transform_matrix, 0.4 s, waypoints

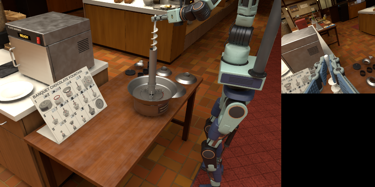R 478 106 594, 85 -42 -31, -44 -90 0, 8. Base. Camera 151 1313 923, 27 -80 -54, -95 -33 1
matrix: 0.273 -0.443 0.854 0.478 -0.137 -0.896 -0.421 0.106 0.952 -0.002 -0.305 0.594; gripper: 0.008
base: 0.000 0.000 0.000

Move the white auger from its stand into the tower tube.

matrix: 0.274 -0.442 0.854 0.478 -0.136 -0.897 -0.421 0.106 0.952 -0.001 -0.306 0.583; gripper: 0.000
